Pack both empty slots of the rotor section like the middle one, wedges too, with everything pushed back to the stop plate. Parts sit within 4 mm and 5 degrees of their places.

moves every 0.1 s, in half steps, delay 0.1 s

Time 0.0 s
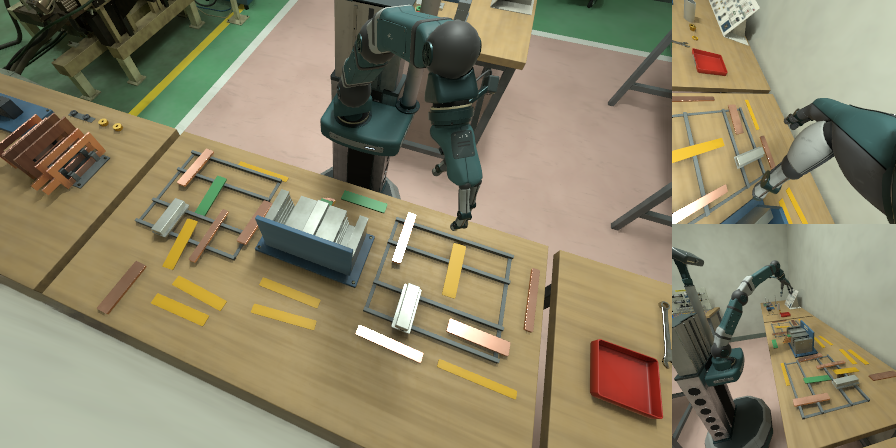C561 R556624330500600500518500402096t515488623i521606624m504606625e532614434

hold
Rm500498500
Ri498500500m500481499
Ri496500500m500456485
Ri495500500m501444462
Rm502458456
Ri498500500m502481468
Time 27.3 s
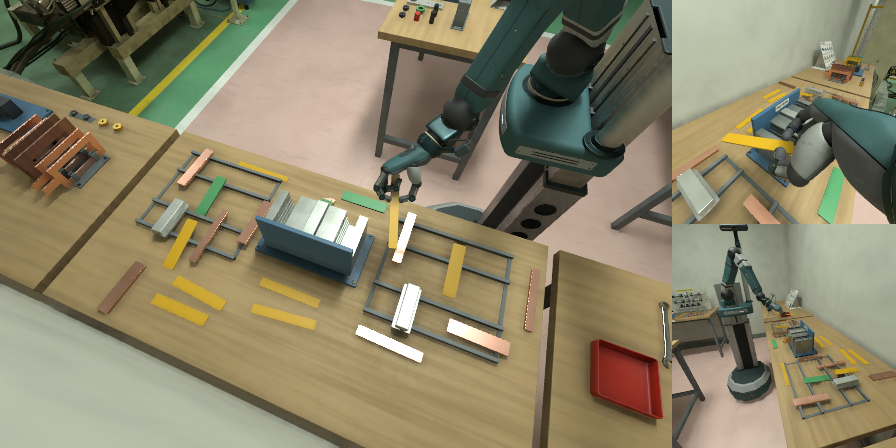C561 R541661351490579439401496512007t518531607i518561609m506544567e612546405

B470501489
B476501492
R498500501 B482500494
Rt499501499m500500501 B489500497
hold
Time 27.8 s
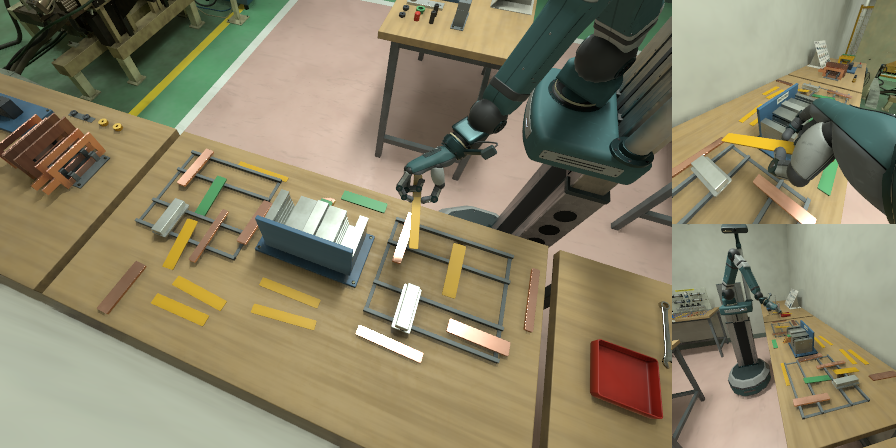C561 R552661350487579440401496516007t518531607i518561609m506544567e626546402

hold
R494502502 B500500500
R480504504498504501500
R459508509496508501500
R432514516494512502500
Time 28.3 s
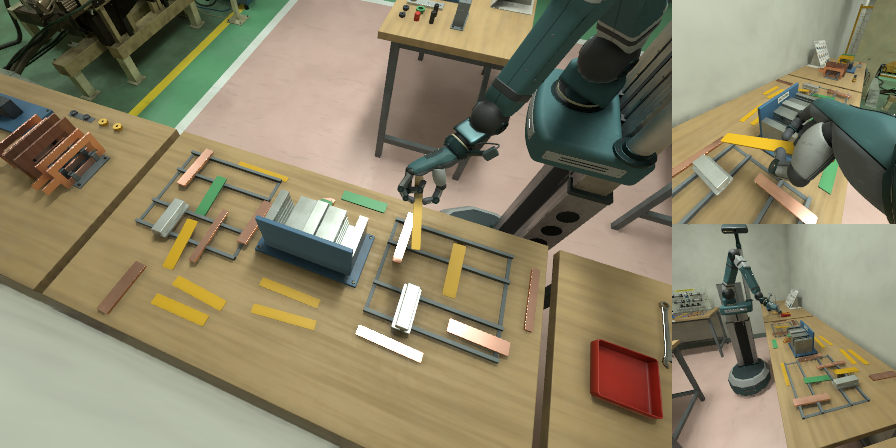C561 R552661350487578439401496517007t517531607i518561609m506544568e626547401

R415518522493516504500
R410520528491516505500
R410520534491516505500t500502498i501495497m500500499
R408520539492518507500t500503498
R413524542494516506500i501494497m500501498
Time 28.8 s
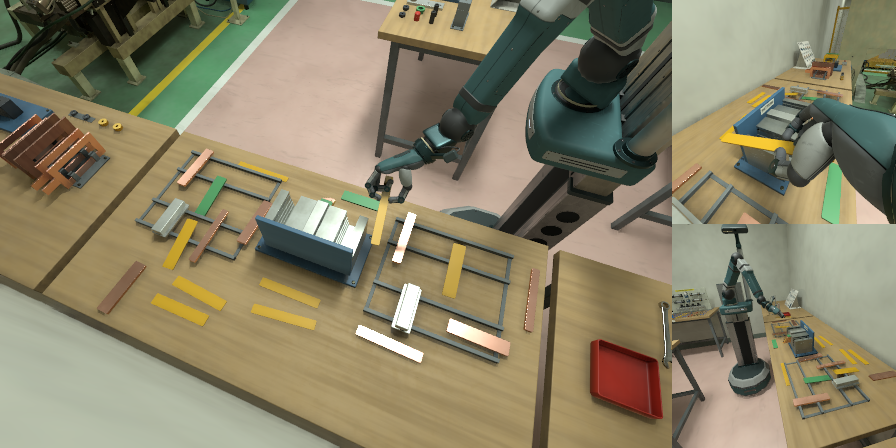C561 R531665355477574437405495529007t517531607i518561608m506544568e614555400

R437542532495512504500t500504498m500501497
R461556521i501493497
R483550512499504503500m500500498
R494532508t500503498i500495497
R499514504t500502498i500496498m500500501
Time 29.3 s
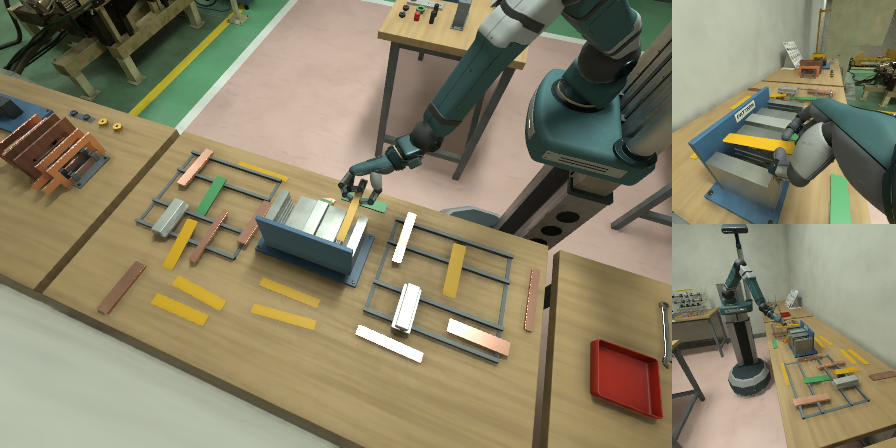C561 R517676361470571437408494538007t518531607i518561608m506545564e602566401

R501506502m500500502
Rm500500503
hold
R501500502
hold
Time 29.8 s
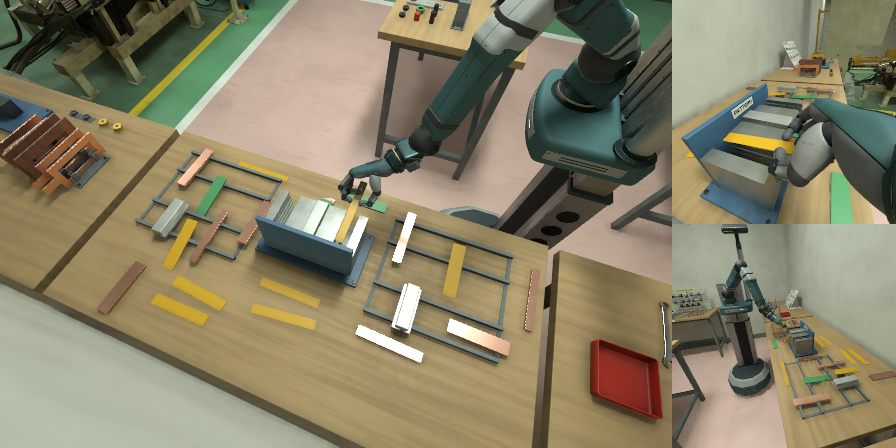C561 R517678361469571436408493538007t518531607i518561608m506544566e601568400

hold
R500502500505498496500
R500508500506496494500
R501524502
R501542502500500500500
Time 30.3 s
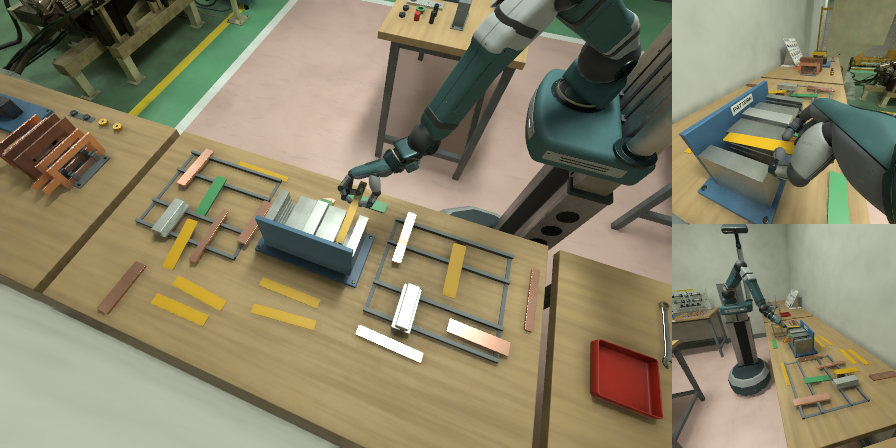C561 R517679362471573438407495537007t518531607i518561608m506544567e601568400

R501552502496502501500
R500552500494502502500
R500550500494502502500
R501548502496502501500
R501534502496502501500
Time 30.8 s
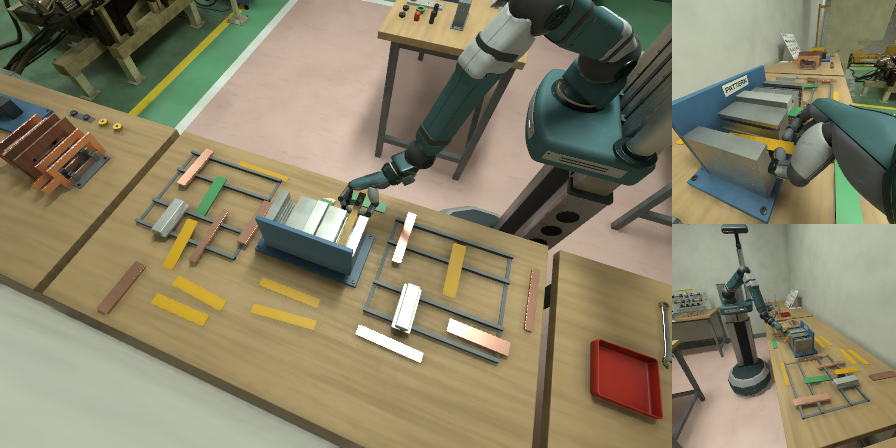C561 R517692362470571437408495538007t518531607i518561608m506544567e595577398

R501518502
R502506499501500502500
R502502499502498499500
R500502500504498499500
R500502500506498498500
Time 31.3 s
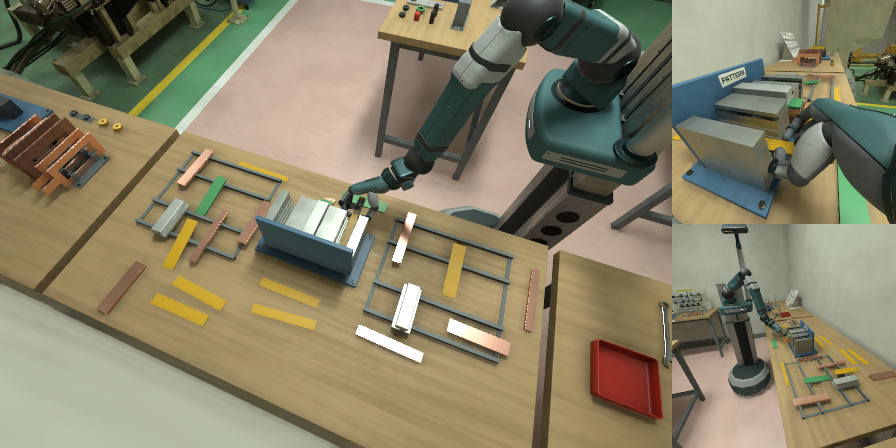C561 R517696361470571436408495538007t518531607i518561608m506544567e593582398

R501502502508496497500
R500502500
R500508500
R500514500
R500516500497502497500
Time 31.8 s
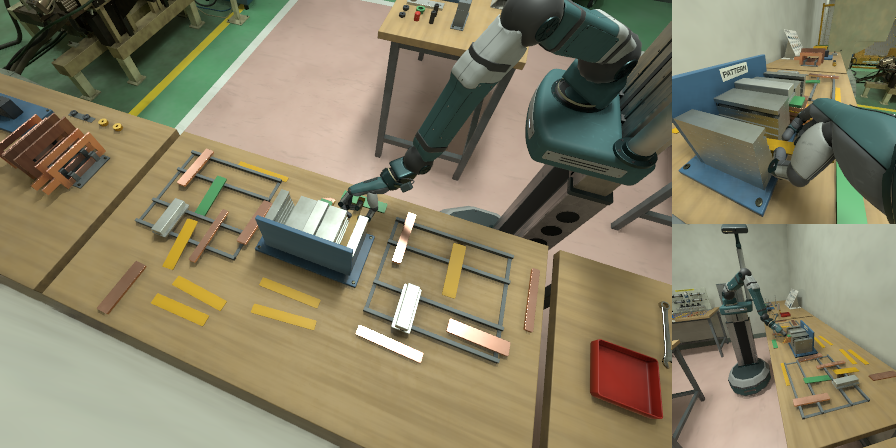C561 R517698362472574438407494536007t518531607i518561608m506544567e593582398

R501516502496504495500
R501518502499502490500
R499516503504500488500
R498510501503500491500
hold
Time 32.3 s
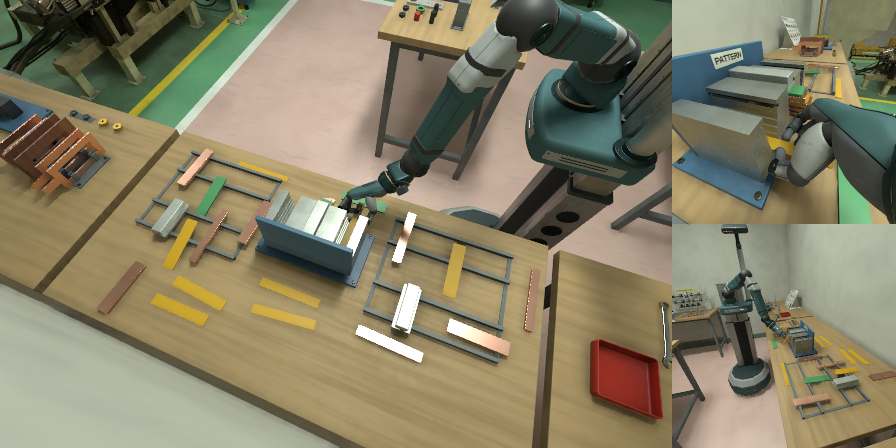C561 R517702362476576439407501538007t518531607i518561608m506544567e592584397

hold
hold
Rt500501499i501498499
Rt500501500i500499500
Rt500498500i500502500
Rt500495501i499505500
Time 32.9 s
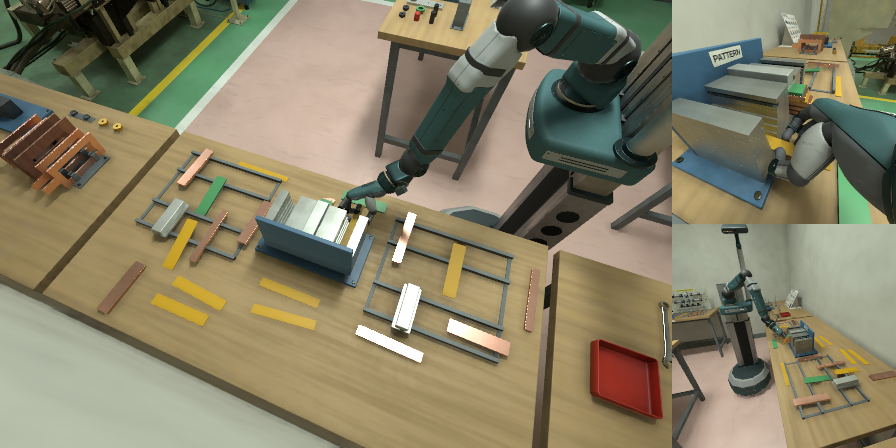C561 R517702362476576439407502538007t518531607i518561609m506544567e592584397

Rt499493501i499508500m500500502
Rt499497499i499506499m500499504
Ri500503499m500499505
Rm500499505
hold
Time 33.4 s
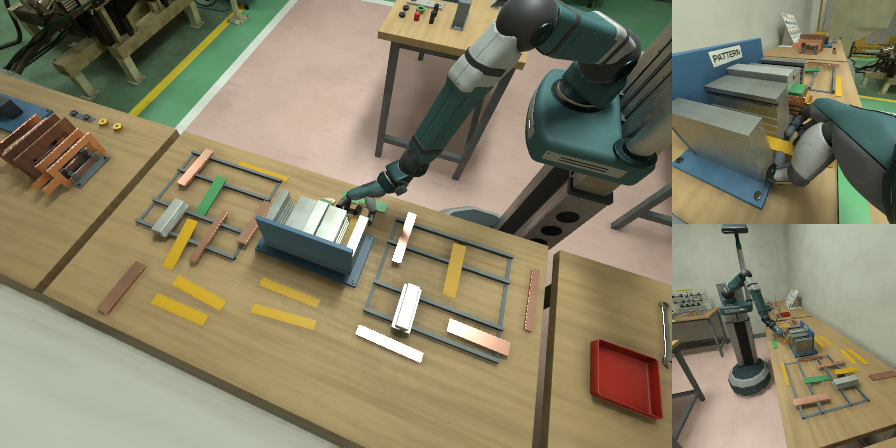C561 R517702362476576439407502538016t517525607i517569608m506543571e592584397

Rm500500502
R502500506502500499500
R505502515504500499500
R509500522506500498500
R510500524506500498500
R508500518
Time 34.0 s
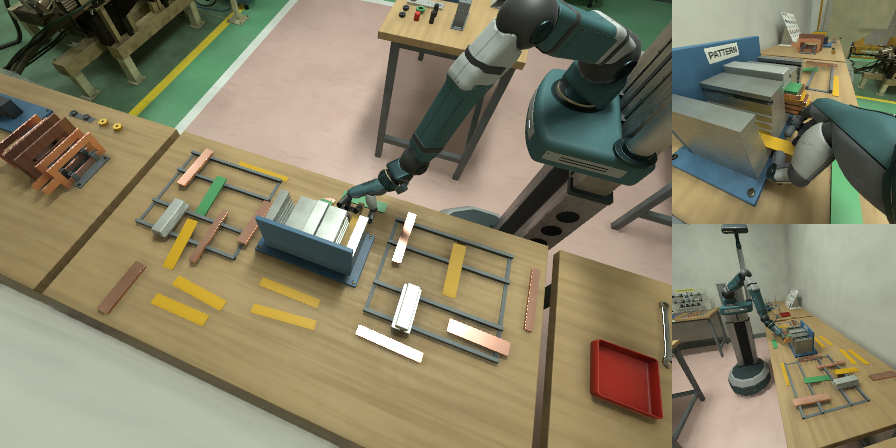C561 R518702364477577441407502538015t517526606i517569608m506543574e592583399

hold
R501500504
hold
hold
hold
Rt500505500i500495500
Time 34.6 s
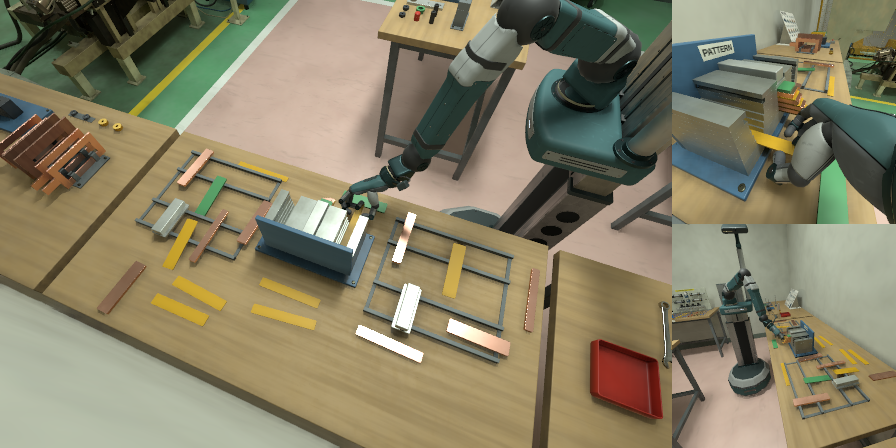C561 R519702367477578442407501538015t517526606i517569608m506543574e592582400

hold
Rt501504500
Ri501495500
Rt500497500i500495500
Ri501495500
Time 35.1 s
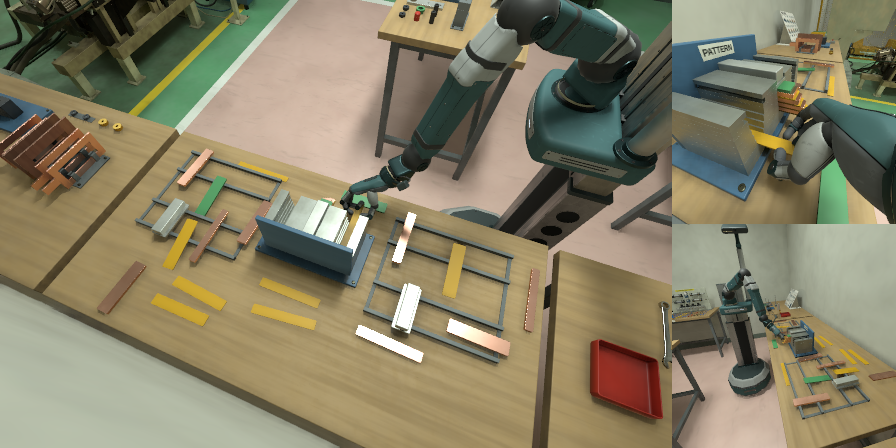C561 R519702367477578442407501538008t518530606i518562608m506543574e592582400

Rt500499500i500499500
Rt500504499i500498499m500500499
R499500498t500503499i500499499m500500497
R498498494t500503499
R495498491498500501500i500498499m500500497
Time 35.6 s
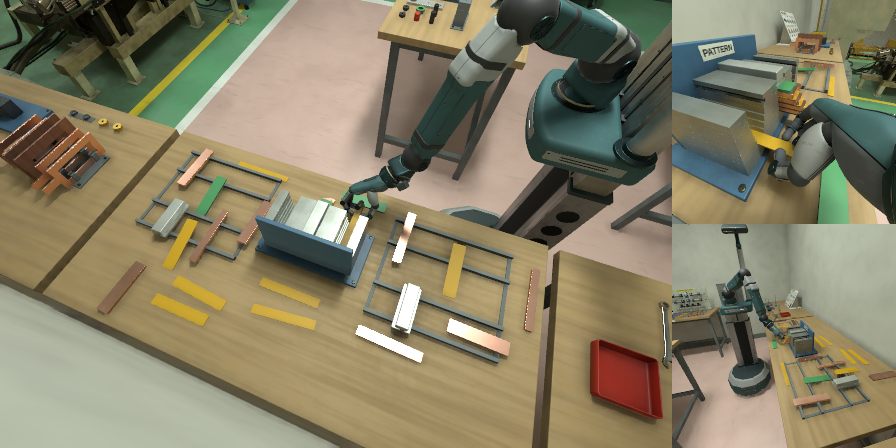C561 R519702367477578442407501538007t517530606i518561608m506543572e592582400

R493498485496500501500m500500497
R494500483496500501500
R493500485
R495500491498500501500
R497498492
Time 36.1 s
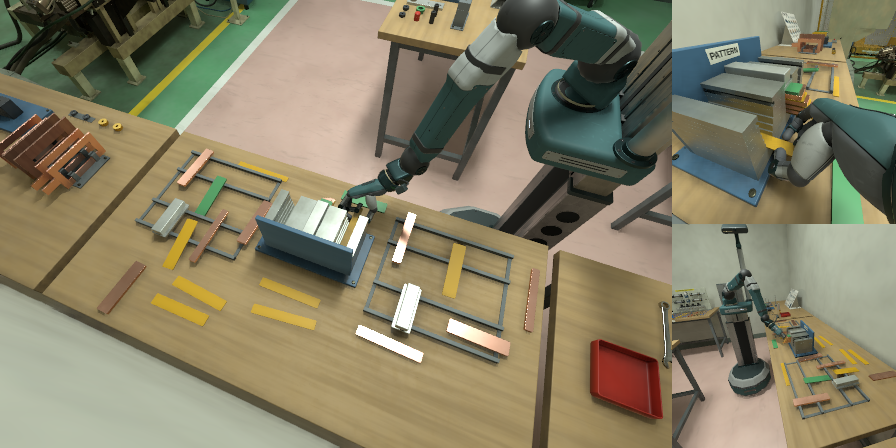C561 R518702363477577440407502538007t517530607i518561608m506543569e592583398

R497500491498500501500i501496498m500501499
R497500492498500501500m500501498
hold
Rt501502499m500500498
Rt501503499i501495498m500500498
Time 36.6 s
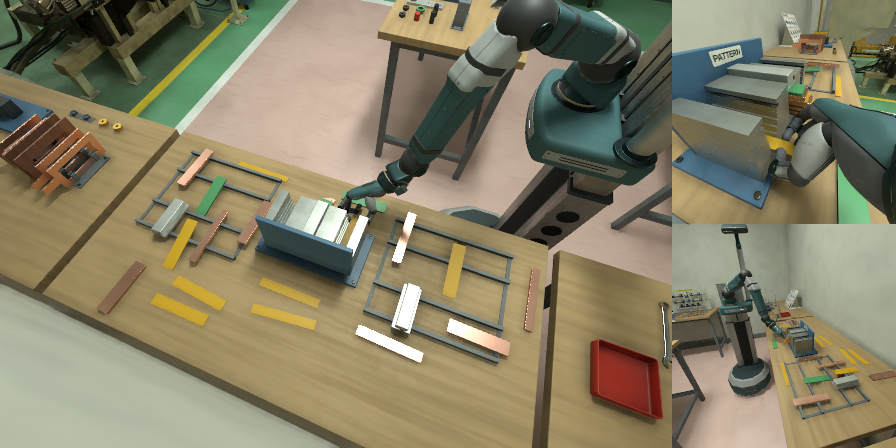C561 R517702362477576439407502538007t518530607i518561608m506544566e592584397

Rt500502499i500496499
Rt500501499i500499499m500500501
R499500503t500499500i500501500
Rt499496500i500503500
R501502502t499494500i499506500
Rt499491500i499510500m500500503
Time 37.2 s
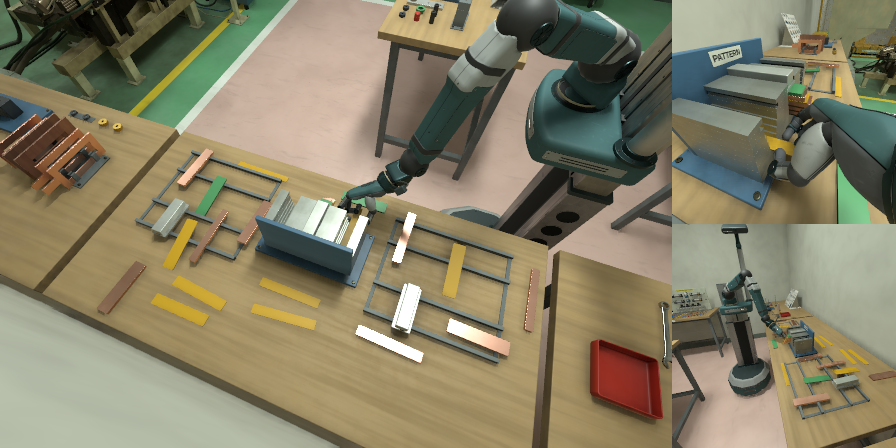C561 R517702362476576439407502538010t517528607i518563608m506544567e592584398

Rt500495500m500499505
R501500502m500500505
Rm500500504
Rm500500503
hold
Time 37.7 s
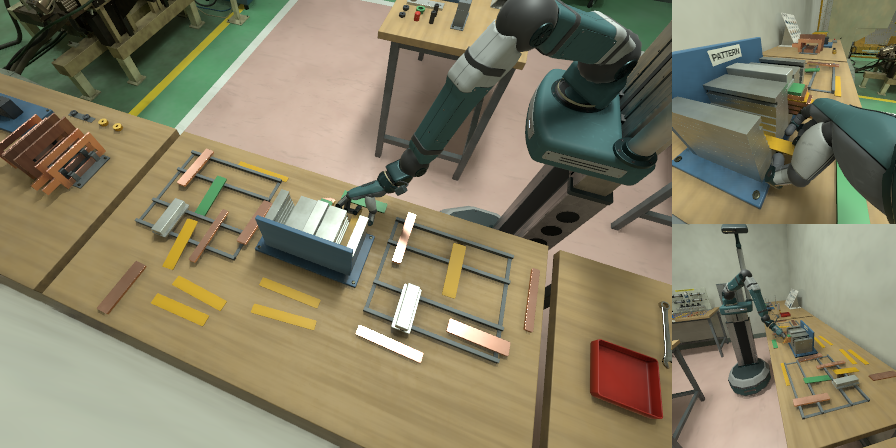C561 R517702362476576439407502538021t517522607i517572608m506544573e592584398

R501496502t500501499i500499499
R507482515502500499500t500503499i500497499
R511466526503502501500t500506498i500494498m500500497
R509448520t501508498i501493498
R503442509t500499501i500501501m500500501
R500458500t500497501
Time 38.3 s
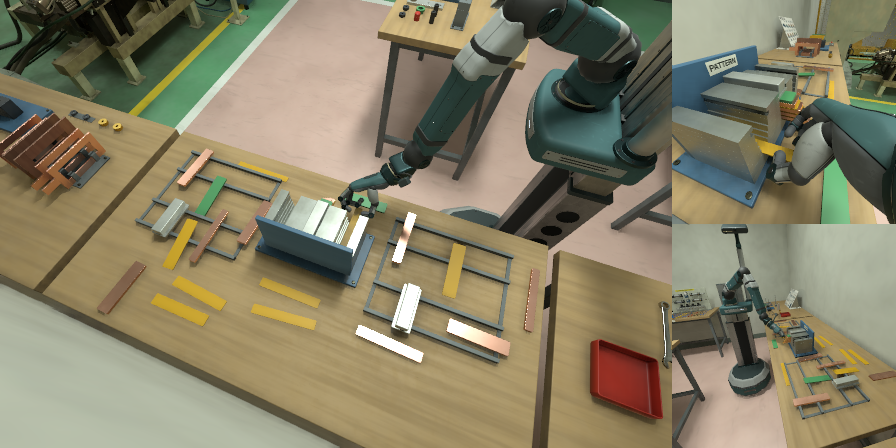C561 R519696366475576440408501539013t517527605i518566606m506544572e594578400

hold
hold
hold
B499500500
B494500499
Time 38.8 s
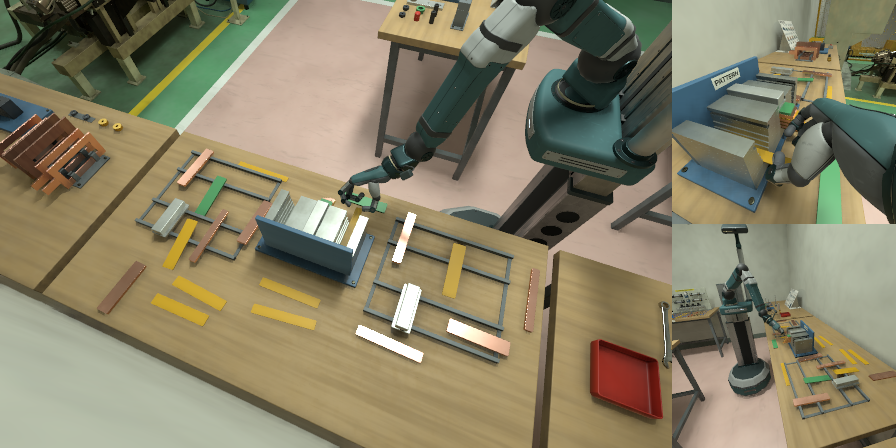C561 R519691366476577440408501539018t517524606i517570608m506544574e597574401

B488500497
B481500496
B474500495
B467500494
B462500492
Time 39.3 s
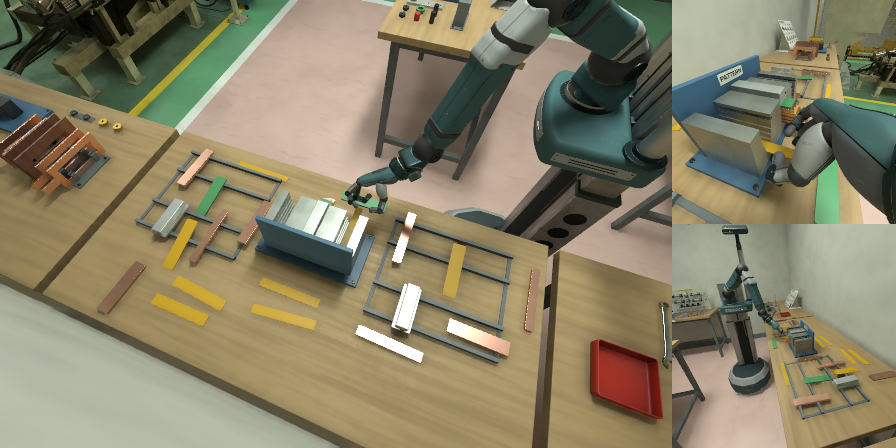C561 R525691365475577441408501540018t517524606i517570608m506544574e603574399

B456500490
B450501489
B445501488
B441501489
B436501489
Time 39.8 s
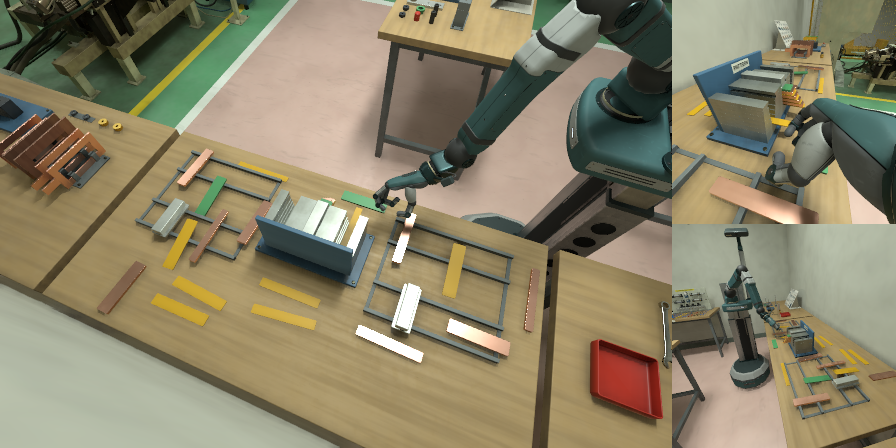C561 R544691361473576442410501543018t517524606i517570608m506544574e624574392

B432501487
B429501486
B427501486
B425501485
B423501485
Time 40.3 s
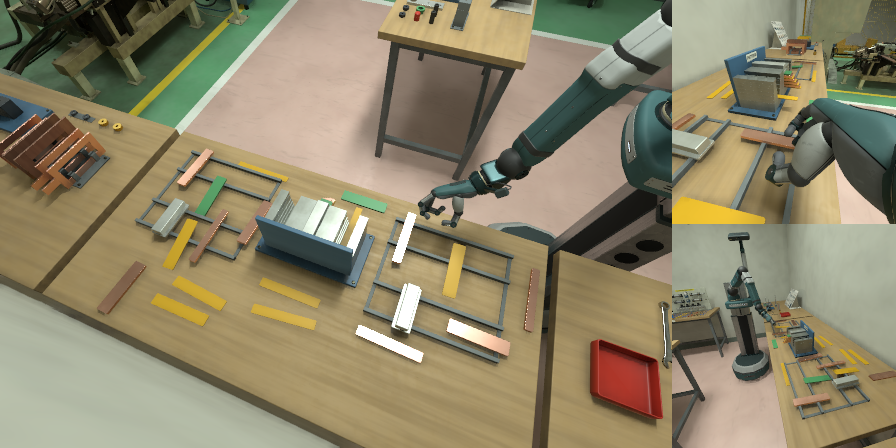C561 R574691353470576443412501547018t517524606i517570608m506544574e655574381

B423501484
B423501484
B422501484
B423501485
B425501485
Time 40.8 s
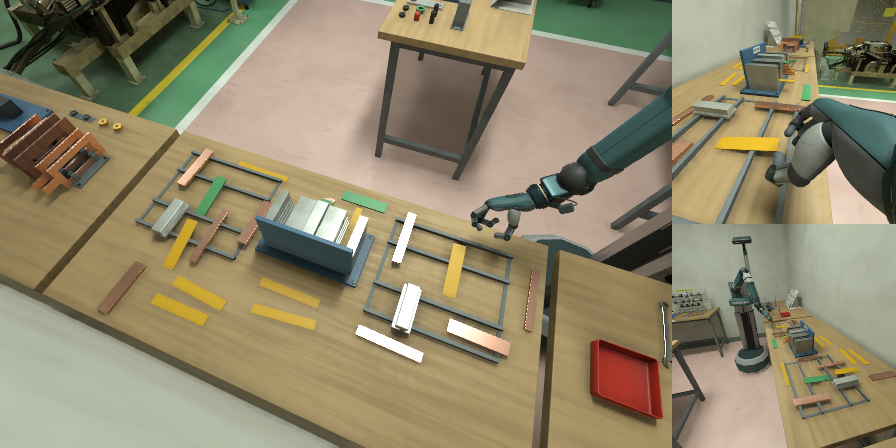C561 R607691343467576445415501552018t517524606i517570608m506544574e689574366

B427501485
B430501486
B434501487
B437501488
B442501489
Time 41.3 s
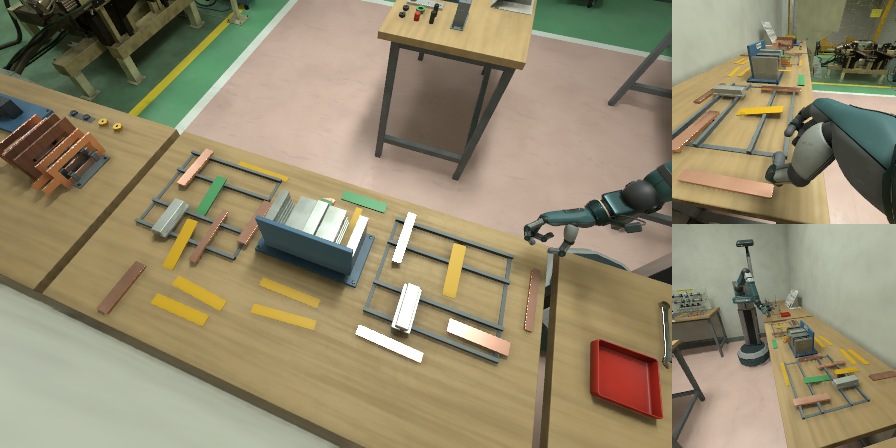C561 R637691332464576447417501556018t517524606i517570608m506544574e720574351

B446501490
B451501490
B457500492
B463500494
B469500494
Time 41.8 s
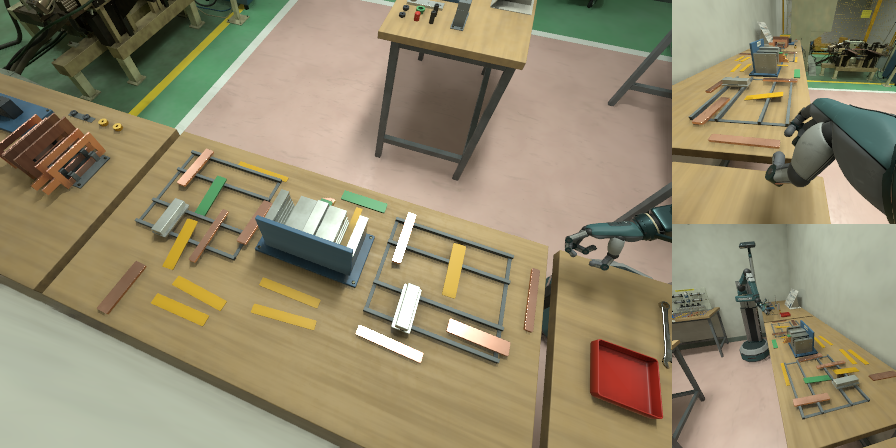C561 R659691323462576448420501559018t517524606i517570608m506544574e742574338

B475500494
B481500496
B488500497
hold
hold
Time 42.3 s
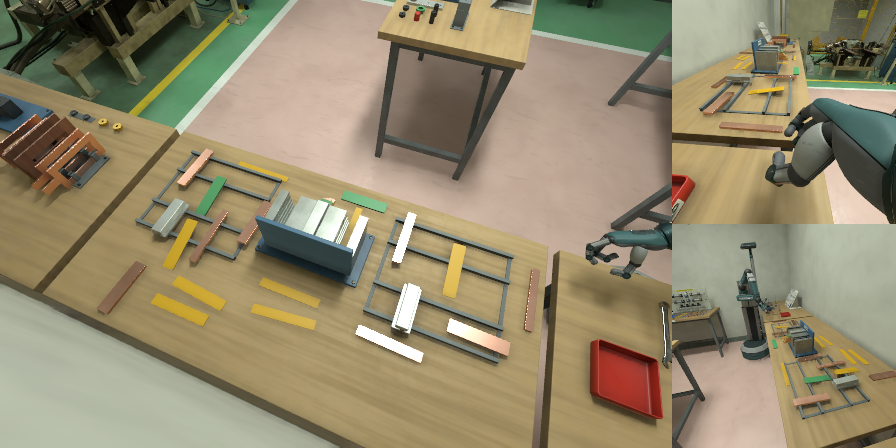C561 R668691318461576449420501561018t517524606i517570608m506544574e752574333

hold
R479508494505496496500
R454516490509492495500
R428526486514488491500
R415530484517484488500
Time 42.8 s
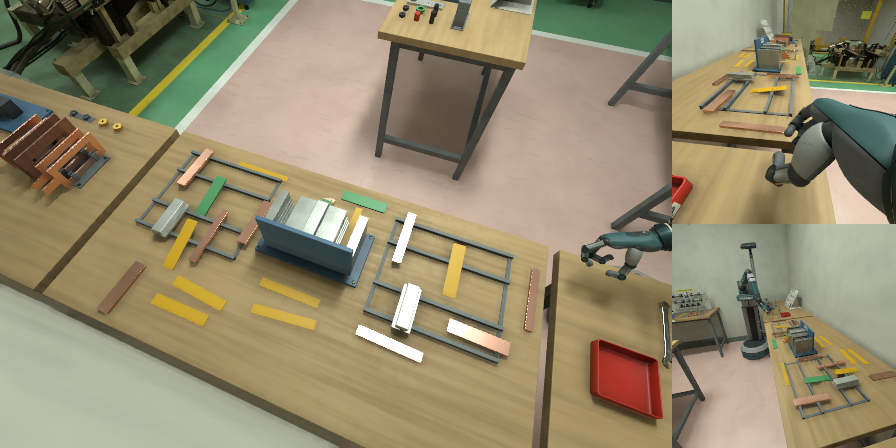C561 R664693318464579450419500559018t517524606i517570608m506544574e751577332

R407532480519482487500
R407532480519482487500
R410530482517482488500
R422526486514484491500
R446520489511488494500
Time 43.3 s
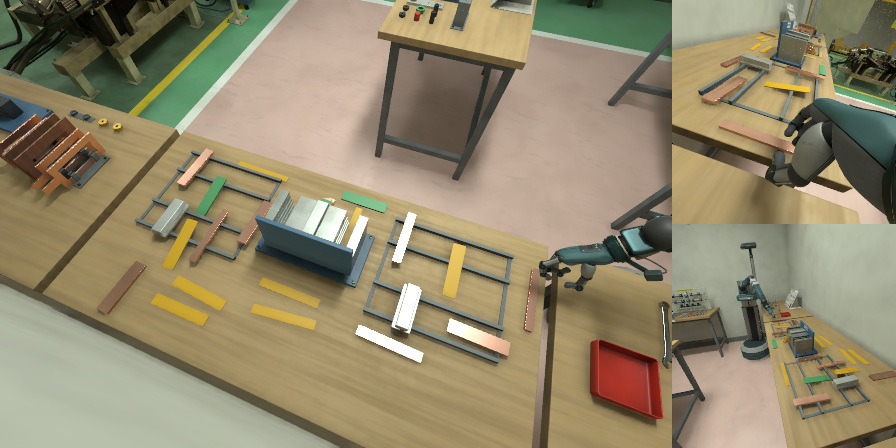C561 R641701313481589458411502546018t517524606i517570608m506544574e743595330

R468512494508492497500
R484504497
R492502501
hold
R500500500500500500500
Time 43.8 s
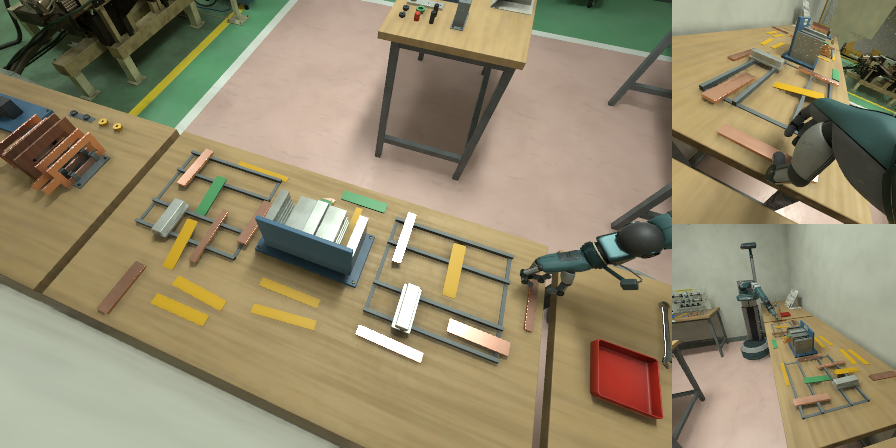C561 R633704311486592462408503540018t517524606i517570608m506544574e741607329

hold
R500500500
R501504502
R503526501498502501500
R504546501497502503500
R504548499
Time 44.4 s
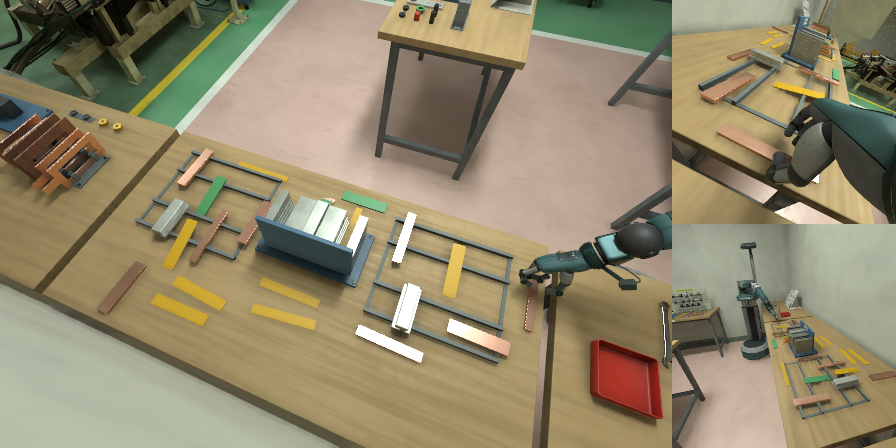C561 R633706311486592462408503540018t517524606i517570608m506544574e740609329

R500536500
R500518500500500500500
hold
hold
R503504501501500502500
